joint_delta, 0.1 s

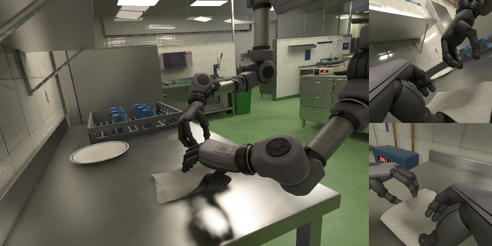R joints -5 1 91 -142 57 163, 423 -50 88, -12 46 -88, 97 24 0, 31, tips 15 24 124, 23 70 125, 5 70 125, -13 70 122, -33 71 110. L joints 6 2 52 -84 58 69, 474 59 56, 25 -60 -76, -50 59 -63, 41, tips 15 -19 125, 23 -75 126, 5 -75 125, -13 -75 122, -34 -76 109. Torso joints 670. Base. Camera 678 529 320, -33 -91 -25, -93 36 -10

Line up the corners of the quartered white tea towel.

Rt500500500i500500500m500500500r500500500l500500500 L518496476503494492501t500500500i500500500m500500500r500500500l500500500
